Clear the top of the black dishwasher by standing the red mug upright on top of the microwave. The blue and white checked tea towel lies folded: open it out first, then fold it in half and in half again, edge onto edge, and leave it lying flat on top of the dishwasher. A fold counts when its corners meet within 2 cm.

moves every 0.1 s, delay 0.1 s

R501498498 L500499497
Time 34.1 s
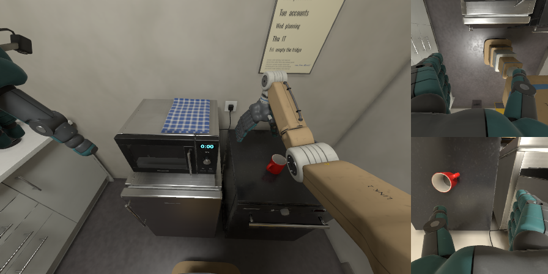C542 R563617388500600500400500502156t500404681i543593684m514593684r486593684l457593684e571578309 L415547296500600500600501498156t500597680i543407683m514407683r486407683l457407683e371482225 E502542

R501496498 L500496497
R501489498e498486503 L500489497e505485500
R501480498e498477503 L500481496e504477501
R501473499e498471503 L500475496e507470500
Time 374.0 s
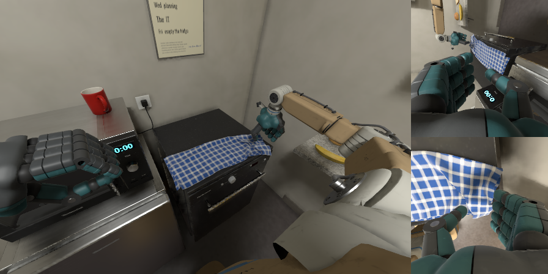C540 R578625405505597522593487536063t500455680i543543683m514543683r486543683l457543683e610566318 L438565300568551552463586465026t500527680i543476683m514476683r486476683l457476683e379597217 E469539

R498506474509487491500t500497500
R501506477509487492500
R504506478509486492500
R506505479509486491500
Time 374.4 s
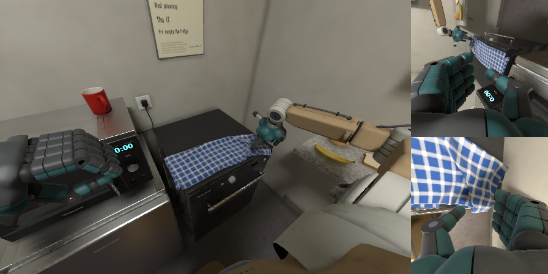C540 R578629396512592537581469550068t500452680i543546683m514546683r486546683l457546683e621559308 L438565300568551552463586465026t500527680i543476683m514476683r486476683l457476683e380598218 E469539

R507505480510487491500
R508506481510487491500
R508507482509487491500
R508507483509487491500
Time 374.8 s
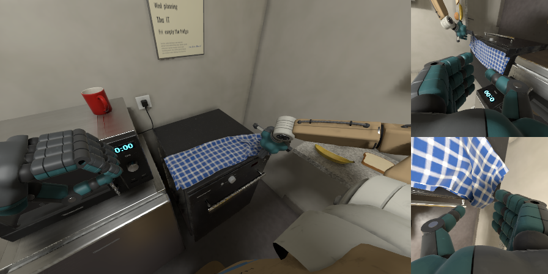C539 R581632388515583553564451559069t500451680i543546683m514546683r486546683l457546683e627548301 L438565300568551552463586465026t500527680i543476683m514476683r486476683l457476683e379598218 E469539

R507507484509487491500
R506508485509487491500
R505508488510488491500
R504508493510488491500
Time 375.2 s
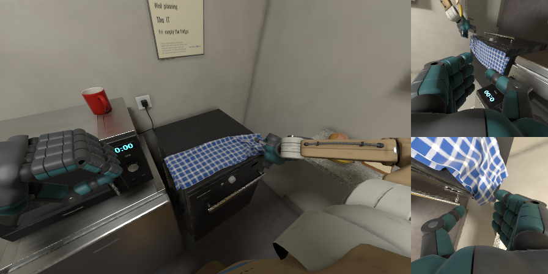C539 R583636383514573567545435561069t500451680i543546683m514546683r486546683l457546683e631548293 L438565300568551552463586465026t500527680i543476683m514476683r486476683l457476683e380598218 E469539

R504508496510487490500
R507509501510487490500
R510509504510487491500
R513509507510487491500
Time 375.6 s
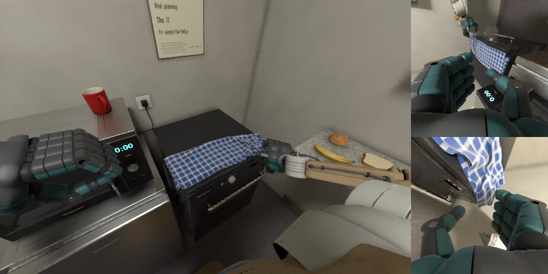C539 R586640383509560579523421557069t500451680i543546683m514546683r486546683l457546683e633563279 L437565301568551552463586465026t500527680i543476683m514476683r486476683l457476683e380598219 E469539

R515510508510488491500
R515509509509489493500
R512506508507491494500
R507502504504495497500
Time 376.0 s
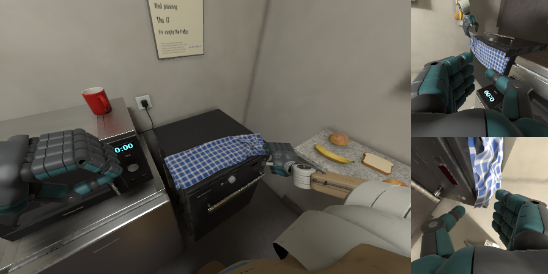C539 R591645387501548588503412548069t500451680i543546683m514546683r486546683l457546683e632571271 L437565301568551552463586465026t500527680i543476683m514476683r486476683l457476683e379598219 E469539

hold
R500498499
R500498499
hold
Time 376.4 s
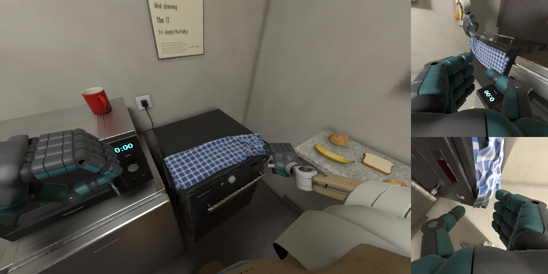C539 R592645388499546589500411546069t500451680i543546683m514546683r486546683l457546683e631572269 L437565301568551552463586465026t500527680i543476683m514476683r486476683l457476683e379598219 E469539

hold
hold
R501498500
hold
hold
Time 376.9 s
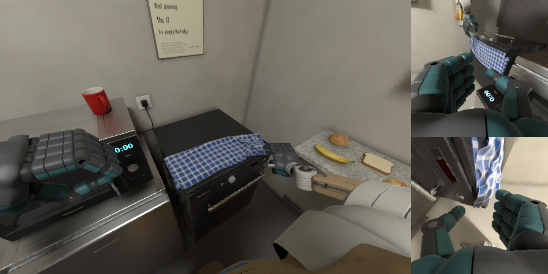C539 R592645389499546589500411546069t500451680i543546683m514546683r486546683l457546683e631572270 L437565301568551552463586465026t500527680i543476683m514476683r486476683l457476683e379598219 E469539

hold
R498500507
R498502516
R498502520
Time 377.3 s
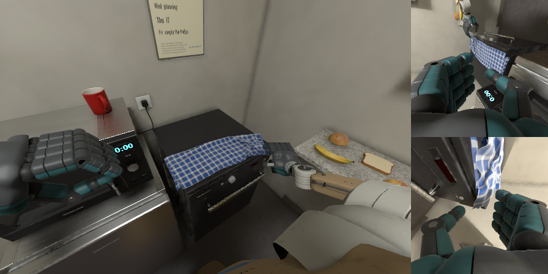C539 R592646391499546589500411546069t500451680i543546683m514546683r486546683l457546683e631574270 L437565301568551553463586465026t500527680i543476683m514476683r486476683l457476683e379598219 E469539

R498501519
R498499516
R498497513
R499495508
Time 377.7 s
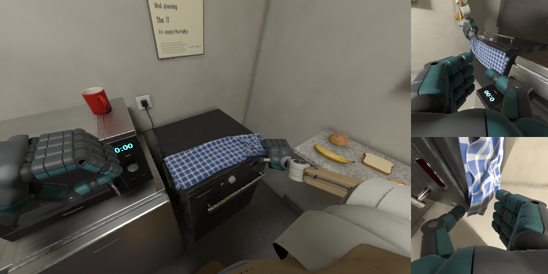C539 R591647399499546589500411546069t500451680i543546683m514546683r486546683l457546683e627579274 L437565301568551552463586465026t500527680i543476683m514476683r486476683l457476683e379598218 E469539

R500493504t500502500i500498500m500498500r500498500l500498500
R499489503t500503500i500499500m500499500r500499500l500499500
R499487502t500502500i500498500m500498500r500498500l500498500
R498486502i500499500m500499500r500499500l500499500
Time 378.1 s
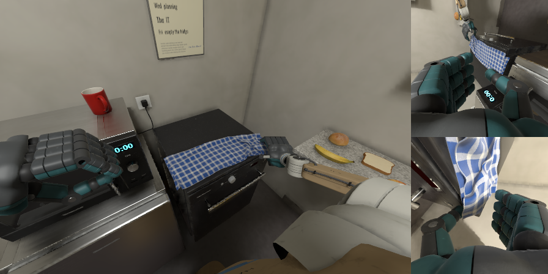C539 R591645402499546589500411546068t500451680i543545683m514545683r486545683l457545683e627578277 L437565301568551553463586465026t500527680i543476683m514476683r486476683l457476683e379598218 E469539

R497485503t500509499i500497500m500497500r500497500l500497500
R496484504t500516497i500494499m500494499r500494499l500494499
R496484506t500519497i500494499m500494499r500494499l500494499
R498488505501500500500t500521496i500491499m500491499r500491499l500491499
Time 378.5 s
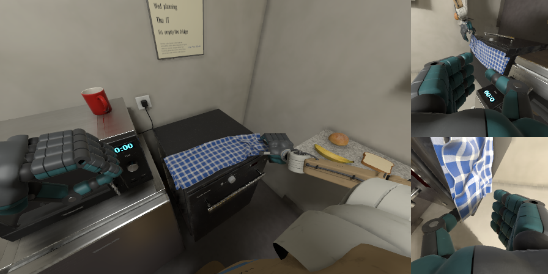C539 R591640403499547588500412547059t500456680i543541683m514541683r486541683l457541683e629573280 L437565301568551553463586465026t500527680i543476683m514476683r486476683l457476683e379598219 E469539

R496490505t500519496i500492499m500492499r500492499l500492499
R495492505t500520496i500493499m500493499r500493499l500493499
Ri500494499m500494499r500494499l500494499
R494495505t500519497i500495500m500495500r500495500l500495500
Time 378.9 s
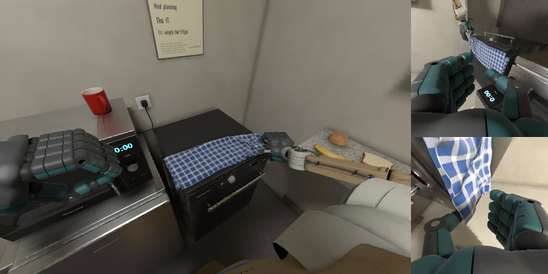C539 R591638404500548588499412548043t500464678i543532682m514532682r486532682l457532682e629569282 L437565301568551553463586465026t500527680i543476683m514476683r486476683l457476683e379598219 E469539

R498500500t500516497i500493500m500493500r500493500l500493500
Rt500512498i500493500m500493500r500493500l500493500
R501498496t500490505i500501502m500501502r500501502l500501502
Rt500487505
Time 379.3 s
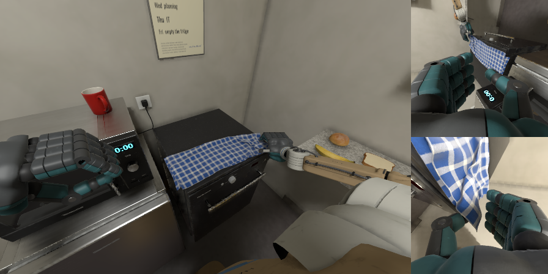C539 R590638404499546589500411546017t500482675i543525682m514525682r486525682l457525682e629571281 L437565300568551552463586465026t500527680i543476683m514476683r486476683l457476683e380598218 E469539

hold
R500498499
hold
hold
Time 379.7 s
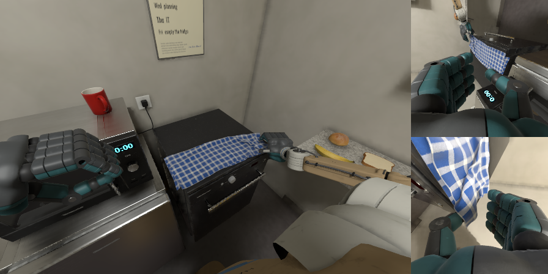C539 R590638404499546589500411546034t500469680i543529684m514529684r486529684l457529684e629571281 L437565301568551552463586465026t500527680i543476683m514476683r486476683l457476683e379598218 E469539

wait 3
R500498498t500504500i500495500m500495500r500495500l500495500
Rt500502499i500498499m500498499r500498499l500498499
R500499497t500509498i500496499m500496499r500496499l500496499
R500500497t500504500i500496500m500496500r500496500l500496500
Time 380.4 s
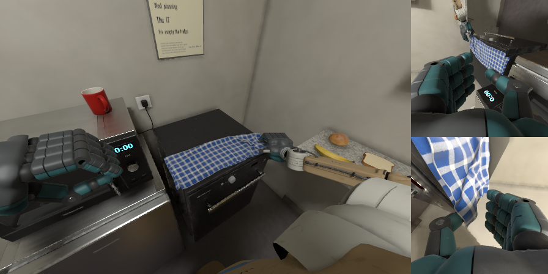C539 R590638404499546589500411546030t500470680i543526683m514526683r486526683l457526683e629571281 L437565301568551552463586465026t500527680i543476683m514476683r486476683l457476683e379598218 E469539

R500500497
R500500497t500505501i500494500m500494500r500494500l500494500
R499501496t500503501
R500501496t500504500i500495500m500495500r500495500l500495500
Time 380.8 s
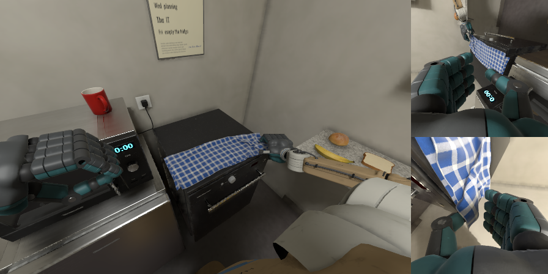C539 R590639404499546589500411546020t500475680i543521683m514521683r486521683l457521683e629572281 L437565301568551552463586465026t500527680i543476683m514476683r486476683l457476683e379598218 E469539

R500501497t500505500i500496500m500496500r500496500l500496500
R500501497t500505500i500496500m500496500r500496500l500496500
R500500497t500505500i500496500m500496500r500496500l500496500
Rt500505500i500496500m500496500r500496500l500496500
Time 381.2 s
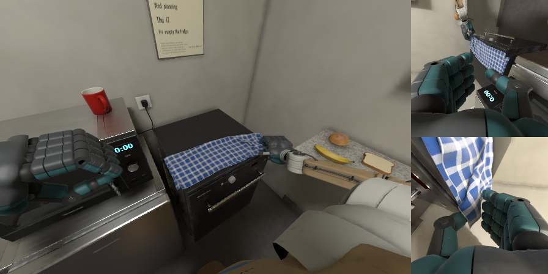C539 R590640403499546589500411546010t500480680i543516683m514516683r486516683l457516683e629574280 L437565301568551552463586465026t500527680i543476683m514476683r486476683l457476683e379598218 E469539

Rt500505500i500496500m500496500r500496500l500496500
Rt500505500i500496500m500496500r500496500l500496500
Rt500505500i500496500m500496500r500496500l500496500
Rt500505500i500496500m500496500r500496500l500496500
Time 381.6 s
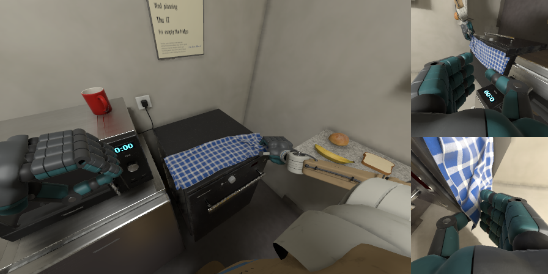C539 R590641403499546589500411546001t500484680i543511683m514511683r486511683l457511683e629574279 L437565301568551552463586465026t500527680i543476683m514476683r486476683l457476683e379598218 E469539

Rt500505500i500496500m500496500r500496500l500496500
Rt500505500i500495500m500495500r500495500l500495500
Rt500501500i500495500m500495500r500495500l500495500
Rt500505498i500498499m500498499r500498499l500498499
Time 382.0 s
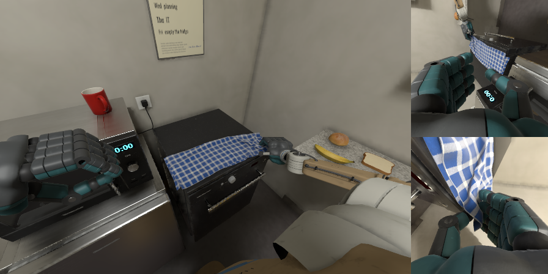C539 R590641403499546589500411546000t500486682i543508684m514508684r486509684l457508684e629574279 L437565301568551552463586465026t500527680i543476683m514476683r486476683l457476683e379598218 E469539

Rt500514494i500494497m500494497r500494497l500494497
Rt500522490i500491496m500491496r500491496l500491496
Rt500525487i500489495m500489495r500489495l500489495
hold
hold
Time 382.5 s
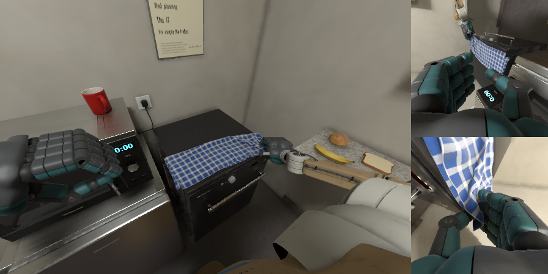C539 R590641403499546589500411546000t500487681i543507684m514507684r486507684l457507684e629574279 L437565301568551552463586465026t500527680i543476683m514476683r486476683l457476683e379598218 E469539

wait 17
R503493503500499497500
R507487508500499494500
R509482511500499492500
R510479513500498491500
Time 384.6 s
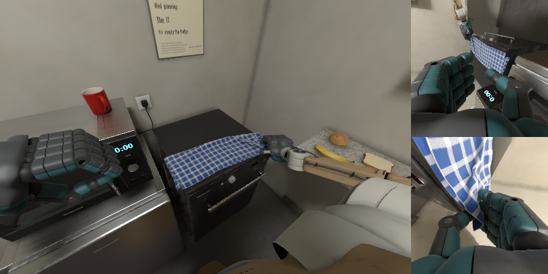C539 R592638405501546589494412546000t500487681i543507684m514507684r486507684l457507684e629572281 L437565301568551553463586465026t500527680i543476683m514476683r486476683l457476683e379598218 E469539

R511475515500498489500
R511471517500498487500
R508468518500497485500
R506466518500497484500
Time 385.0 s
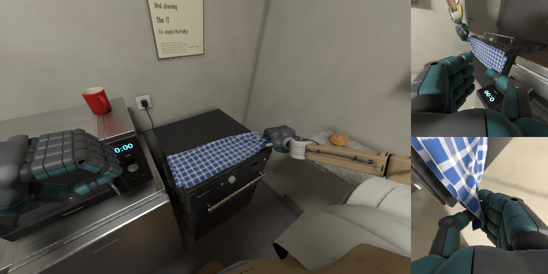C539 R596628413506546589478414546000t500487681i543507684m514507684r486507684l457507684e630561288 L437565300568551553463586465026t500527680i543476683m514476683r486476683l457476683e379598218 E469539

R502467516500497484500
R499468514500497484500t500524488
R495469511500497484500
R493471509500496484500
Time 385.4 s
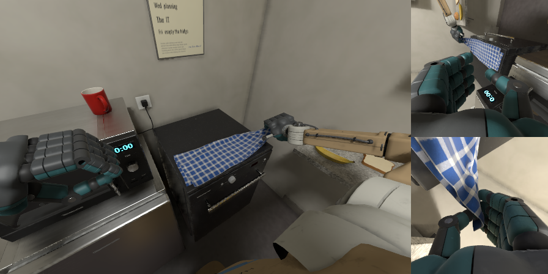C539 R597615420512544589456422545000t500487681i543507684m514507684r486507684l457507684e629551296 L437565300568551552463586465026t500527680i543476683m514476683r486476683l457476683e379598218 E469539

R491472508500496484500
R490474507500496484500
R487474506500496483500
R486473506500495483500
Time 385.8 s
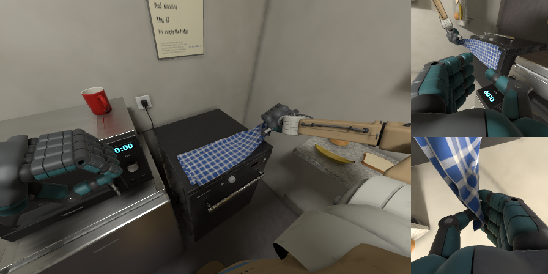C539 R593604424517541590436436542000t500487681i543507684m514507684r486507684l457507684e627548300 L437565300568551552463586465026t500527680i543476683m514476683r486476683l457476683e379598218 E469539

R484474505500496484500
R483474504500496484500
R482477502500496486500
R484480502500497488500
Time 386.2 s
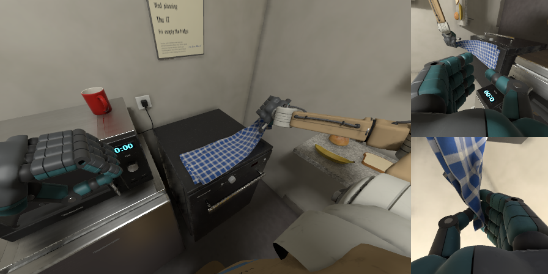C540 R586594427521537590420454538000t500487681i543507684m514507684r486507684l457507684e625551304 L438565300568551552463586465026t500527680i543476683m514476683r486476683l457476683e379598218 E469539

R486484501500497490500
R489487500500498492500
R494491499501499496500
hold
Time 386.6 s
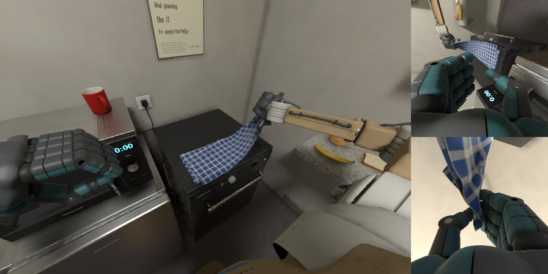C540 R580589428523535591413466535000t500487681i543507684m514507684r486507684l457507684e622556307 L438565300568551552463586465026t500527680i543476683m514476683r486476683l457476683e379598218 E469539

hold
hold
hold
hold
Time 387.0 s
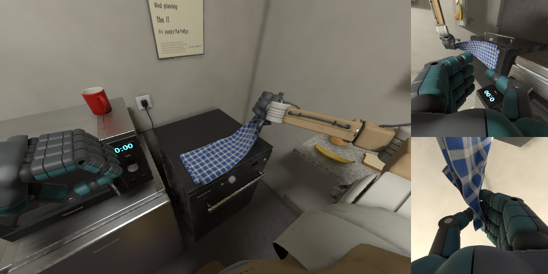C540 R580588428523534591413465535000t500487681i543507684m514507684r486507684l457507684e622557307 L438565300568551552463586465026t500527680i543476683m514476683r486476683l457476683e379598218 E469539

R500497497
hold
hold
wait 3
R491488498499497495500
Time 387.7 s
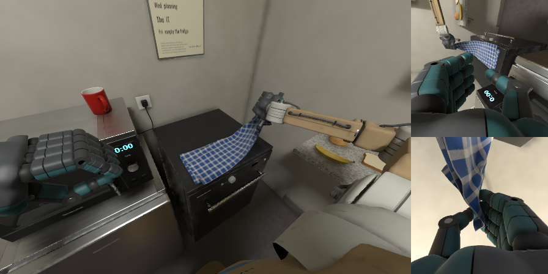C540 R580588428523534591413465535000t500487681i543507684m514507684r486507684l457507684e622557307 L438565300568551552463586465026t500527680i543476683m514476683r486476683l457476683e379598218 E469539

R482479499499494490500
R474474499499492486500
R472475498499492484500
R471477496499491484500
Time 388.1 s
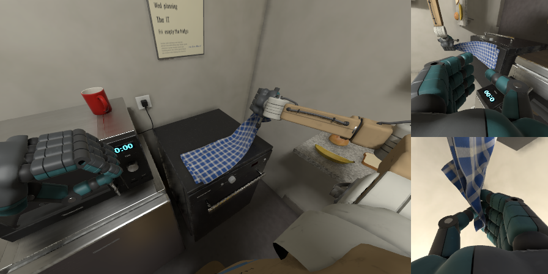C539 R573582428520533592407477528000t500487681i543507684m514507684r486507684l457507684e620557309 L438565300568551552463586465026t500527680i543476683m514476683r486476683l457476683e379598218 E469539

R471480494498491484500
R472485491499491483500
R473490489499491484500
R473495485499490487500
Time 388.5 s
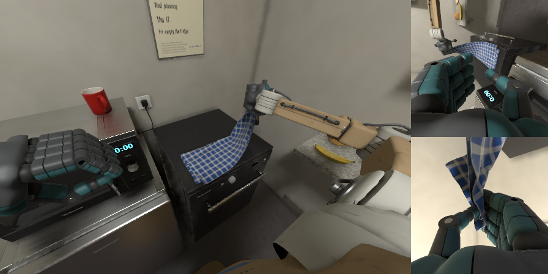C540 R561574426516531594401502516000t500487681i543507684m514507684r486507684l457507684e616563313 L438565300568551552463586465026t500527680i543476683m514476683r486476683l457476683e380598218 E469539

R471499482498489489500
R470506479497488491500
R469510478497488492500
R469513478497488492500
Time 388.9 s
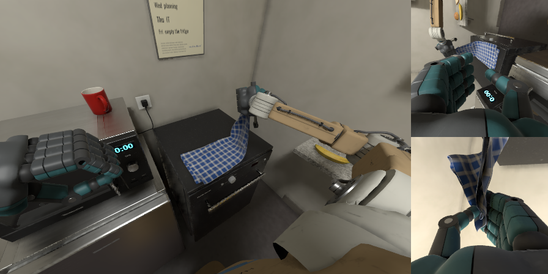C540 R548575419506531595402520500000t500487681i543507684m514507684r486507684l457507684e614569313 L438565300568551552463586465026t500527680i543476683m514476683r486476683l457476683e380598218 E469539

R469514479497488492500
R469516480497488492500
R470516480497488492500
R473516481498488492500
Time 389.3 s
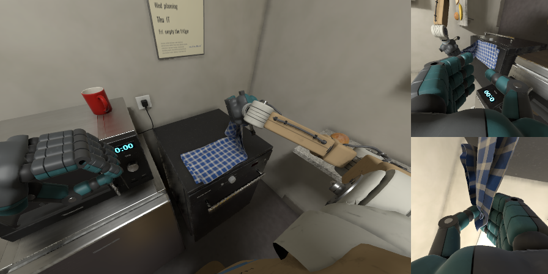C539 R535582411494536593407531482000t500487681i543507684m514507684r486507684l457507684e609581311 L438565300568551552463586465026t500527680i543476683m514476683r486476683l457476683e380598218 E469539

R474517481498489493500
R476519480498489493500
R477519481499489493500
R479521481499490494500
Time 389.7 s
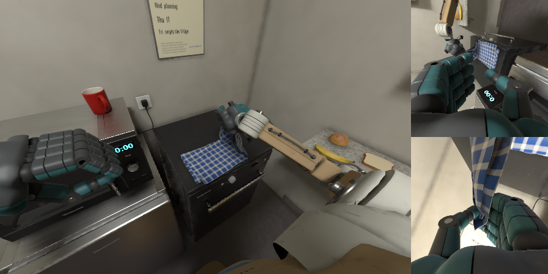C539 R524590403483539590415541466000t500487681i543507684m514507684r486507684l457507684e603594306 L438565300568551552463586465026t500527680i543476683m514476683r486476683l457476683e380598218 E469539

R481521482499491494500
R485517485499492495500
R489512488499493496500
R494507493
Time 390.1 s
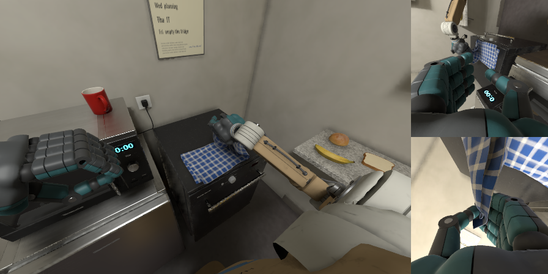C539 R516599396475542587425548455000t500487681i543507684m514507684r486507684l457507684e596606298 L438565300568551552463586465026t500527680i543476683m514476683r486476683l457476683e380598219 E469539

hold
hold
hold
hold
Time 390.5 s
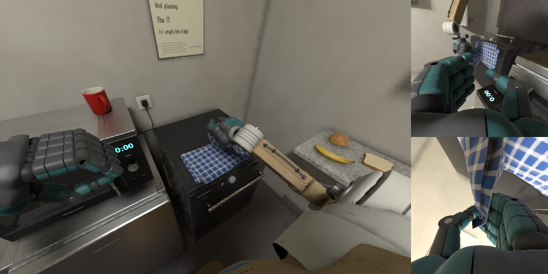C539 R514602395473543586427549452000t500487681i543507684m514507684r486507684l457507684e595608296 L438565300568551552463586465026t500527680i543476683m514476683r486476683l457476683e380598219 E469539

hold
R499498498
R499499497500498499500
R494504493501493498500
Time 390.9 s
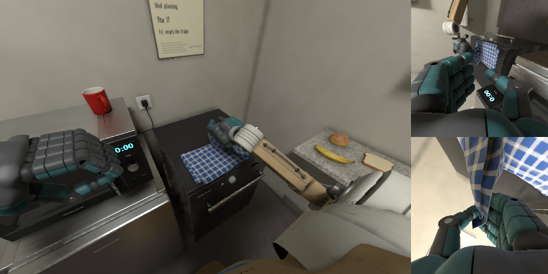C539 R514602394473543586427549452000t500487681i543507684m514507684r486507684l457507684e595608296 L438565300568551552463586465026t500527680i543476683m514476683r486476683l457476683e380598219 E469539

R489510489502488498500
R487513486502485497500
R486513485502483496500
R485514486502483496500
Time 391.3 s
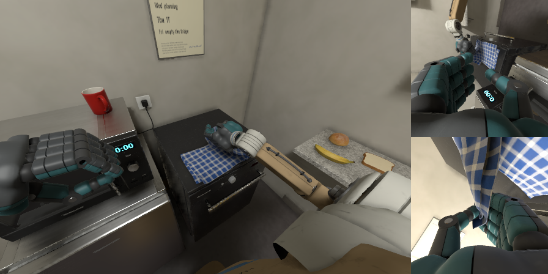C539 R509607390460543581439553441000t500487681i543507684m514507684r486507684l457507684e598607292 L438565300568551552463586465026t500527680i543476683m514476683r486476683l457476683e380598219 E469539

R486514486502483497500
R486514486502483497500
R486514486503483497500
R485513486503483497500
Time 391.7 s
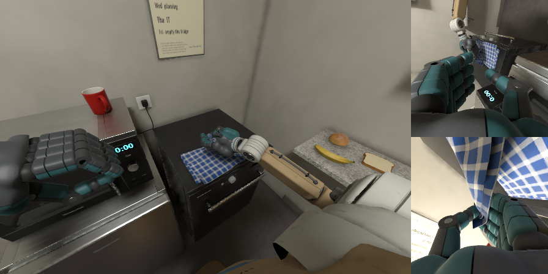C539 R502614385443543571458558431000t500487681i543507684m514507684r486507684l457507684e602606288 L438565301568551552463586465026t500527680i543476683m514476683r486476683l457476683e380598219 E469539

R485513486502483496500
R487511488502485497500
R490509490501488498500
R494504493500493499500
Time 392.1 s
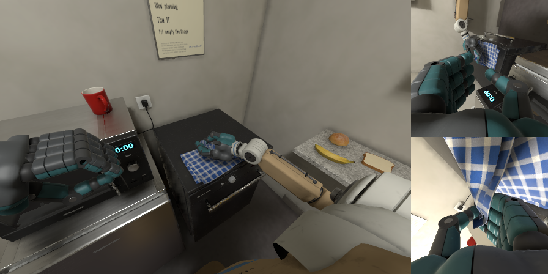C539 R496619380431543558476563426000t500487681i543507684m514507684r486507684l457507684e602607286 L438565301568551552463586465026t500527680i543476683m514476683r486476683l457476683e380598219 E469539

R498500496500497499500
hold
R500498499
hold
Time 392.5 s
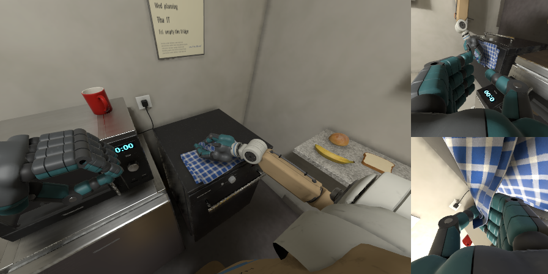C539 R495620379429544555480563425000t500487681i543507684m514507684r486507684l457507684e602607286 L438565300568551552463586465026t500527680i543476683m514476683r486476683l457476683e380598219 E469539

hold
hold
R499505491502496496500
R499513484503493491500
R499516480504492488500
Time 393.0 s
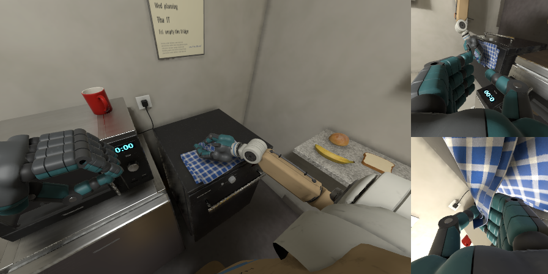C539 R495622378429545554483564425000t500487681i543507684m514507684r486507684l457507684e602607286 L438565300568551552463586465026t500527680i543476683m514476683r486476683l457476683e380598219 E469539

R500515479504491488500
R501514480504492488500
R503512481503493489500
R504510482502497491500
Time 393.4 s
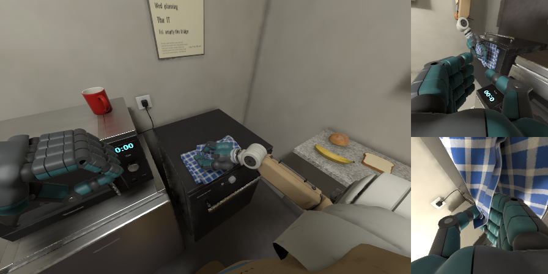C539 R496629370432554549504570429000t500487681i543507684m514507684r486507684l457507684e600611281 L438565301568551552463586465026t500527680i543476683m514476683r486476683l457476683e380598219 E469539

R504509483501500493500
R504507483501501494500
R505507482502501494500
R506506482502501494500
